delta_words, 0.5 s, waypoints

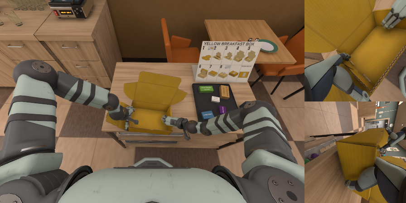R 106 778 308, -4 81 58, -100 -7 4, 32, tips 13 17 104, 17 62 105, 3 62 105, -11 61 102. L -130 696 272, -2 96 -28, -16 -28 -94, 81, tips 12 31 90, 18 -109 91, 4 -109 92, -13 -110 88. Base. Head 0 60. Camera 1553, 0 87 50, 100 0 0

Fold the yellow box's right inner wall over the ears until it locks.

R up 6 near 4 tipaway 0 open 21t500486500i500510500m500511500r500512500 L left 1 down 8 tipright 1 close 1t500499500i500501501m488496496r518509504 B500500500
